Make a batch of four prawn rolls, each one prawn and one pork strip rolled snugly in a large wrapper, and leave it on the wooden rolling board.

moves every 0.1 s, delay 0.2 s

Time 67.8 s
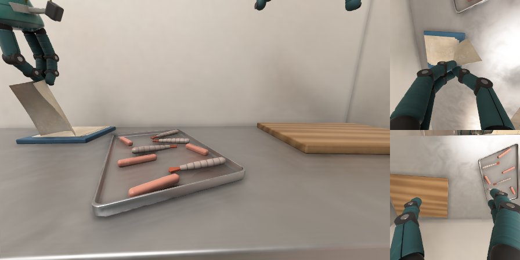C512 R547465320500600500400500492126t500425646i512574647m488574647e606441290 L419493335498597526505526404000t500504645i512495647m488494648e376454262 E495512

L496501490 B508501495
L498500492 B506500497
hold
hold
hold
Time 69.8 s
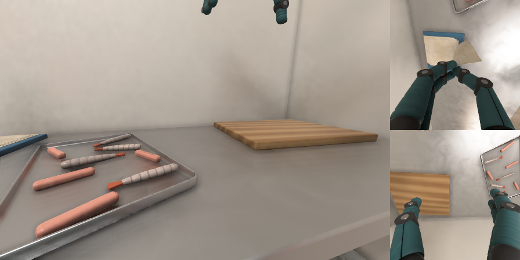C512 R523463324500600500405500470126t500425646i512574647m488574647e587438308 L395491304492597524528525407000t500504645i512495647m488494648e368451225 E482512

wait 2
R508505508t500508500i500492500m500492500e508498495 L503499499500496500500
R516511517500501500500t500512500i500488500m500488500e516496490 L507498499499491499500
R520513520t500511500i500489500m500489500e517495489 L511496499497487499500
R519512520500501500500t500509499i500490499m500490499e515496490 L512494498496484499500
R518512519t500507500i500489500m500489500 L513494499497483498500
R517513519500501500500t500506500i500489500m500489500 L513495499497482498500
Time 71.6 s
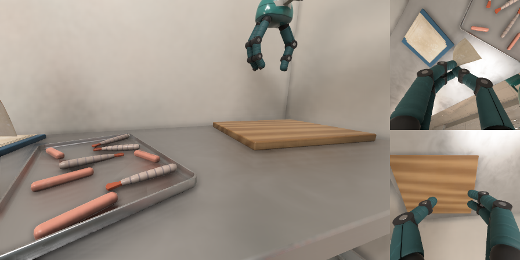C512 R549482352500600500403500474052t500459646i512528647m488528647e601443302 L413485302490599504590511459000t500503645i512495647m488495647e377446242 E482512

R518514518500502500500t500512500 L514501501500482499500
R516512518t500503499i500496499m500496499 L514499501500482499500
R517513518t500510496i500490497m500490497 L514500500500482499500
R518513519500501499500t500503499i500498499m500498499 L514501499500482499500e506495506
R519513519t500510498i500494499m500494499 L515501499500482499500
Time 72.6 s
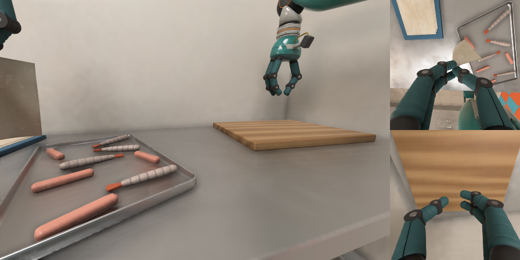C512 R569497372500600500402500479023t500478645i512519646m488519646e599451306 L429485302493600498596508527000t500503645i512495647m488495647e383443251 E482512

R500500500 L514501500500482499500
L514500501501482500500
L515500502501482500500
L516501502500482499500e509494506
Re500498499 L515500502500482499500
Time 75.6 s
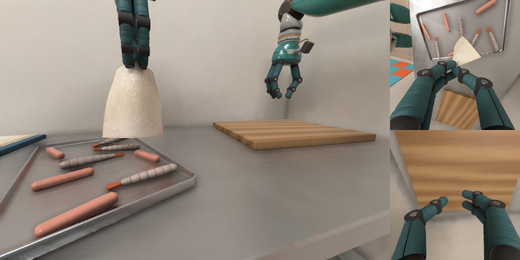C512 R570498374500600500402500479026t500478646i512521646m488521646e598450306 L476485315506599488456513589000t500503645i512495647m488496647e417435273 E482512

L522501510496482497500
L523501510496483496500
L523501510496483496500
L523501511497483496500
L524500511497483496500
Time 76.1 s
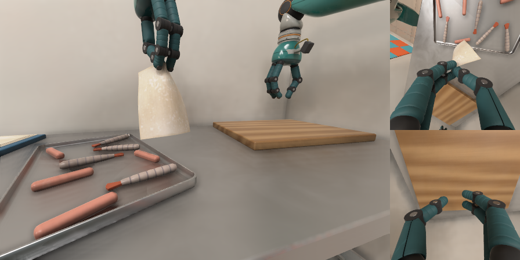C512 R570498374500600500402500479026t500478646i512521646m488521646e598450306 L488486319516597484431523568000t500503645i512495647m488496647e427437277 E482512

L525501510497482495500
L526502510498482495500
L526502511498483495500
L528501511498483494500
L530501512498483493500
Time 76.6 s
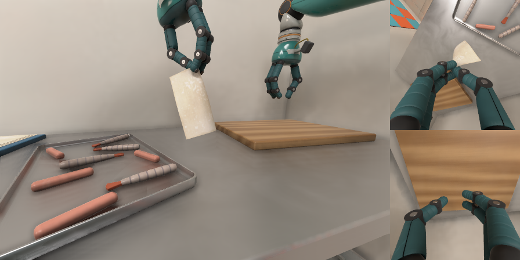C512 R570498374500600500402500479026t500478646i512521646m488521646e598450306 L502487325529595486414533540000t500503645i512495647m488496647e435440279 E482512

L530501514499484493500
L531502515499484492500
L533503514499484491500
L534504514500484491500
L535504514500485492500
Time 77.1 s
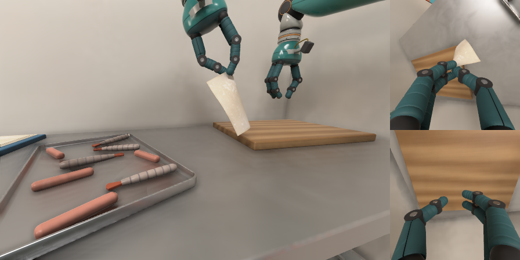C512 R570498374500600500402500479026t500478646i512521646m488521646e598450306 L518487332543590493411544513000t500503645i512495647m488496647e442442281 E482512

L537503515501485492500
L536503514501486491500
L528502511501489493500
L518502508502492495500
L509501504502495497500
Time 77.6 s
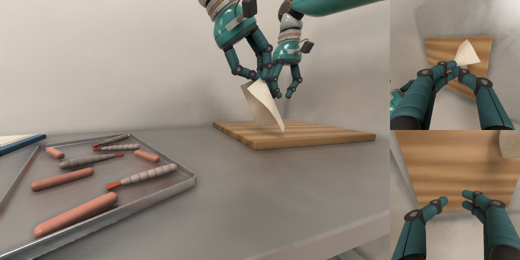C512 R570498374500600500402500479026t500478646i512521646m488521646e598450306 L539489341558581509420559487000t500503645i512495647m488497647e455447282 E482512

hold
hold
hold
hold
hold
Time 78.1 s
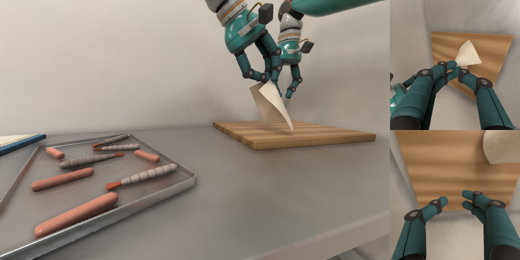C512 R570498374500600500402500479026t500478646i512521646m488521646e598450306 L543489343560579514423562483000t500503645i512495647m488497647e455447282 E482512

hold
hold
hold
hold
hold
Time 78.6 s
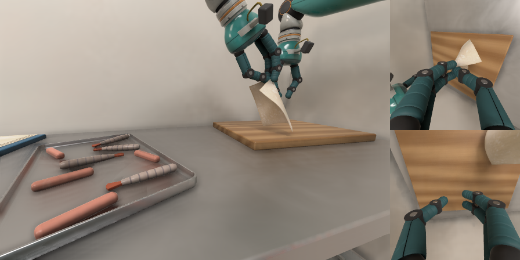C512 R570498374500600500402500479026t500478646i512521646m488521646e598450306 L543489343560579514423562483000t500503645i512495647m488497647e455447282 E482512

hold
hold
hold
hold
hold
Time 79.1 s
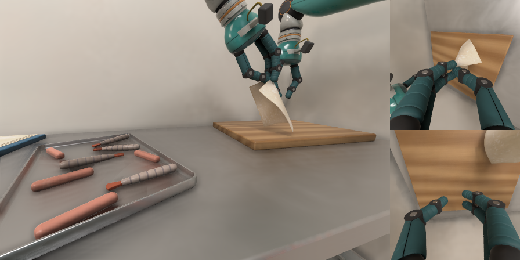C512 R570498374500600500402500479026t500478646i512521646m488521646e598450306 L543489343560579514423562483000t500503645i512495647m488497647e455447282 E482512

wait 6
L500502501499500501500
L500506501499501502500
L499510501499501503500
L497512500499500503500
L494511499499500503500
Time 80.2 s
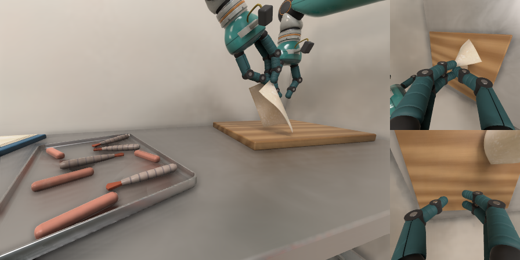C512 R570498374500600500402500479026t500478646i512521646m488521646e598450306 L543491343559580513422560483000t500503645i512495647m488497647e456448282 E482512

L491510500499500503500
L490509499499500503500
L489509497500500503500e490496500
L489510497500500502500
L490510498499500502500
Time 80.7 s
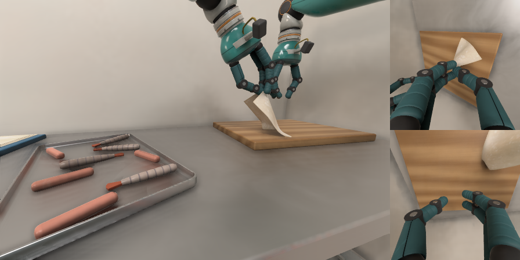C512 R570498374500600500402500479026t500478646i512521646m488521646e598450306 L538497342554584511418555482000t500503645i512495647m488496647e454449282 E482512

L491511498499500503500
L492510499499500504500
L493510498499500504500
L494511497499500504500
L494511498499500504500
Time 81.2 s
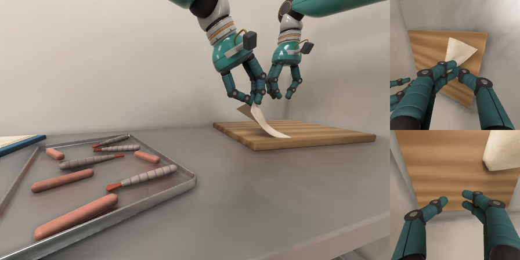C512 R570498374500600500402500479026t500478646i512521646m488521646e598450306 L533503341550586510416551482000t500503645i512495647m488496647e452449282 E482512

L495512499499500504500
L497510499500500503500
L498507499500500502500
L498503500
hold
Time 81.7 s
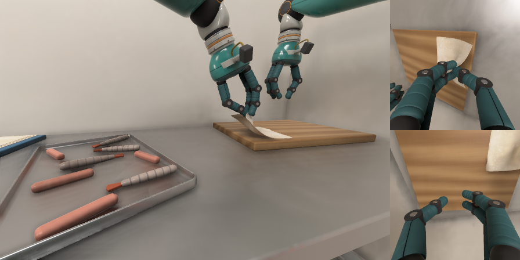C512 R570498374500600500402500479026t500478646i512521646m488521646e598450306 L530509340543590509412544481000t500503645i512495647m488496647e452450283 E482512

L500500500
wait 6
L499502499
L497505499501499499500
L495508499
L494509498500500499500
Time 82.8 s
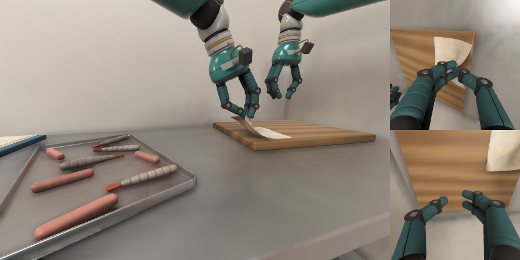C512 R570498374500600500402500479026t500478646i512521646m488521646e598450306 L530510340543590509412544481000t500503645i512495647m488496647e450450283 E482512

L493511498500500498500
L491511499
L491510499500500498500
L493510499
L493510499501500498500
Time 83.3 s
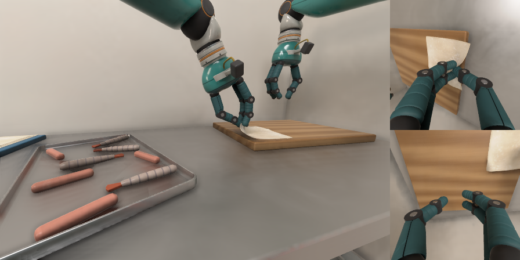C512 R570498374500600500402500479026t500478646i512521646m488521646e598450306 L526516339546588510414547481000t500503645i512495647m488496647e444452284 E482512

L493509499501500498500
L494508499
L496506499500500499500
hold
L499501500
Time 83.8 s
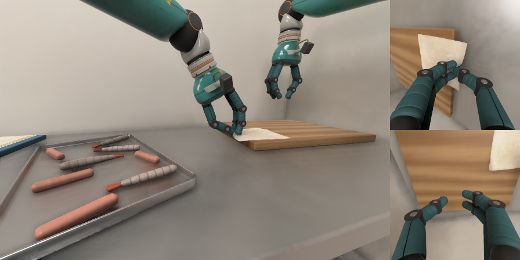C512 R570498374500600500402500479026t500478646i512521646m488521646e599450306 L522521339548587511415550482000t500503645i512495647m488496647e439455284 E482512

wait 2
Lt500495497i500505497m500504498
Lt500503499i500499499m500497499
Lt500511500i500491500m500490500
Lt500514500i500489500m500488500
Lt500512500i500489500m500488500
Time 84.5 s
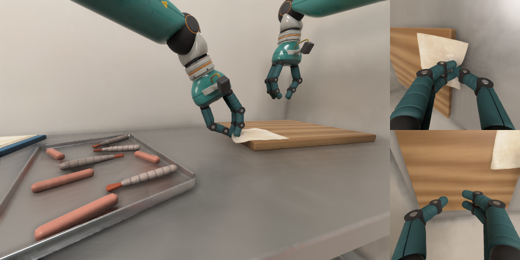C512 R570498374500600500402500479026t500478646i512521646m488521646e598450306 L522521339549587511415550481000t500505645i512494646m488495646e439455284 E482512

Lt500506500i500494500m500494500
hold
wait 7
L497499499
L494499498
L493498499
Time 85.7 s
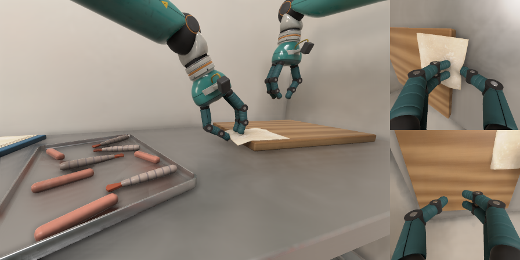C512 R570498374500600500402500479026t500478646i512521646m488521646e598450306 L522521339549587511415550482017t500518645i512483647m488484646e438455284 E482512

L493498499
L493496499
L493495499
L493494499
L492494499
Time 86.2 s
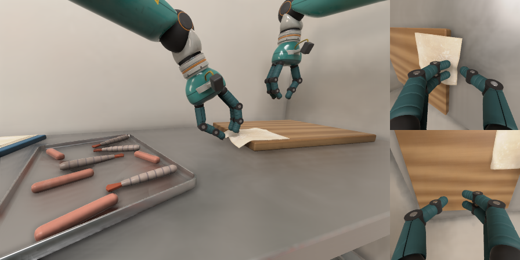C512 R570498374500600500402500479026t500478646i512521646m488521646e598450306 L518519338549587511415550481017t500518645i512483647m488484646e434453283 E482512

L492494498
L493494498
L496496499
hold
hold
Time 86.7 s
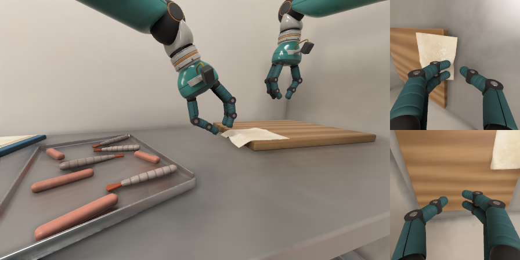C512 R570498374500600500402500479026t500478646i512521646m488521646e598450306 L514516337549587511415550481017t500518645i512483647m488484646e431451282 E482512

hold
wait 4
L496496499500500499500
L491491498500501498500
L486486497500501497500
L484483495501500497500
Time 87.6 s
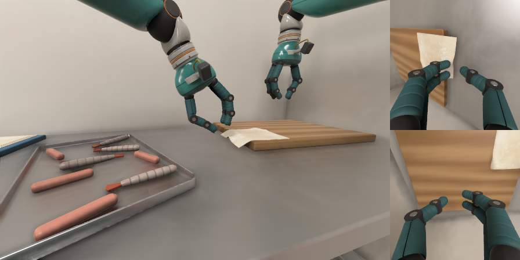C512 R570498374500600500402500479026t500478646i512521646m488521646e598450306 L513515337550586511416551482017t500518645i512483647m488484646e430451282 E482512

L482481494501500497500
L481481494500500497500
L481482495500500497500
L481483496501500497500
L484486497501500497500
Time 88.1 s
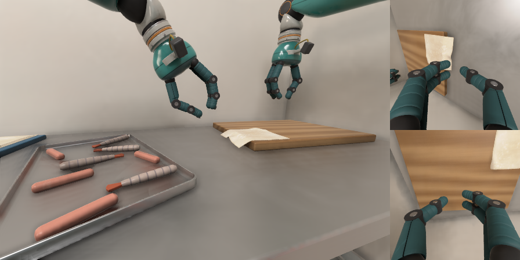C512 R570498374500600500402500479026t500478646i512521646m488521646e598450306 L502504334555583512419556482017t500518645i512483647m488484646e416446277 E482512

L489490498
L495495499
L499498500
hold
hold
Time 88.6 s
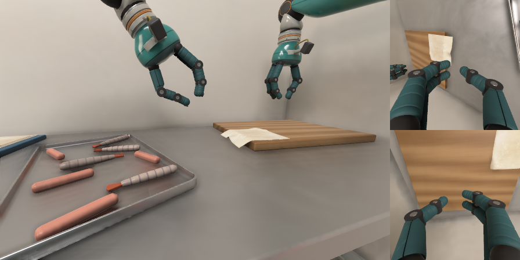C512 R570498374500600500402500479026t500478646i512521646m488521646e599450306 L497499333557581513421559483017t500518645i512483647m488483646e410445274 E482512

hold
L501500500500500499500
L502499499499500498500e500498499
L503497498498500496500
L505495497498499494500
L506493496498499492500e495501498
L507491496497498490500
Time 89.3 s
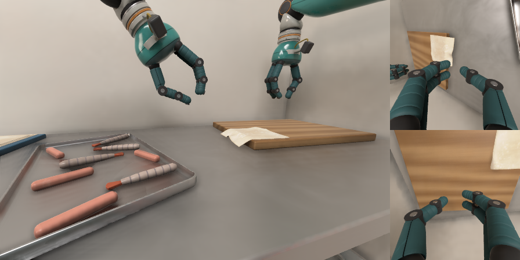C512 R570498374500600500402500479026t500478646i512521646m488521646e598450306 L498498333561578511424562482017t500518645i512483647m488484646e410445273 E482512

L508488496496498488500e493503497
L508487496495497487500e493502497
L508483497495496485500e491503496
L508479499495495483500e490503495
L505481500494493483500
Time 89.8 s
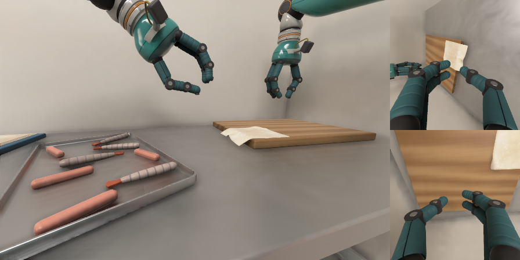C512 R570497374500600500402500479026t500478646i512521646m488521646e598449306 L503490330576564510440575474017t500518645i512483647m488483646e406445272 E482512

Re500501500 L503477503493491482500e488506494
L500476506493490481500e488506494
Re500500500 L496475509493489481500e487506493
L492475512492487481500e486506493
L487479515490485481500e486507492
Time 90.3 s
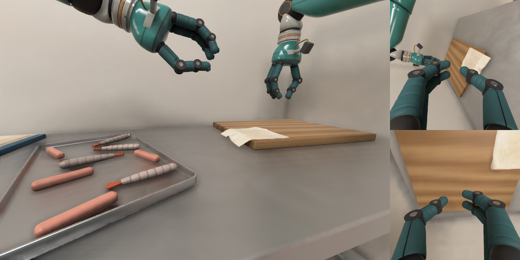C512 R571498374500600499402500479026t500478646i512521646m488521646e598450306 L505478332591537517473586457017t500518645i512483647m488483646e399448268 E482512

Re501502499 L482481518489484482500e485506491
L478486520488483483500e486507491
L474491520487482484500
L471495519485481486500e485507489
L467503519483481488500
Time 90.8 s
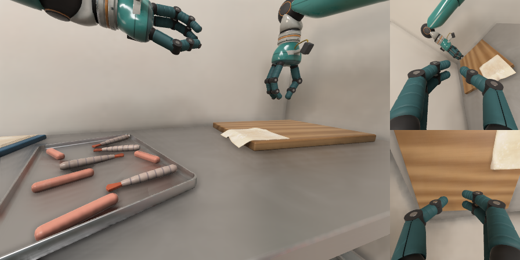C512 R570498374500600499402500479026t500478646i512521646m488521646e599450306 L496467342591512541518576438017t500518645i512483647m488483646e391453263 E482512

L465510517482481490500e486505488
L465516513481482491500
L465522508480483493500
L461527503479483495500e486500485
Re500500500 L454531497479483500500e482506479
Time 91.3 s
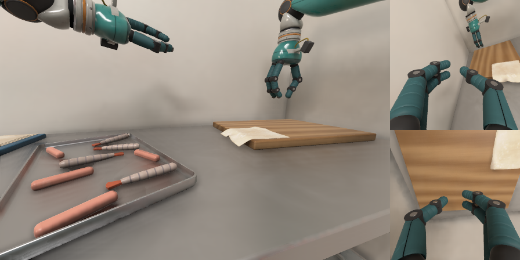C512 R570497374500600500402500479026t500478646i512521646m488521646e598450306 L477472352573514566555546430017t500518645i512483647m488483646e384454256 E482512

L445533489481484509500e480507474
L440529481484487516500e480501470
L440524475487491521500e482498468
L442519471489494523500e484498468
L444515467490497524500e486496467
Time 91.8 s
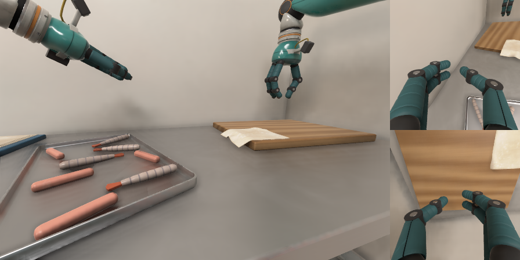C512 R570498374500600499402500479026t500478646i512521646m488521646e598451306 L447489346547546575570532436017t500518645i512483647m488483646e373456241 E482512

L448513463489499523500e489495469
L453511460487500521500
L458508459487502520500e493496473
L462506459487503518500
L466505459487503516500
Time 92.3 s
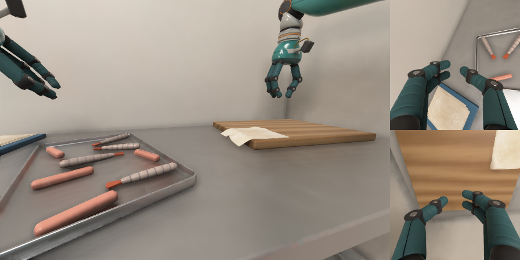C512 R570497374500600500402500479026t500478646i512521646m488521646e599450306 L417497326518575563555545430017t500518645i512483647m488483646e367453224 E482512

L471503460488504514500
L475502463488504512500e498498481
L478500467489504511500
L482500471490504509500
L486499475491503507500
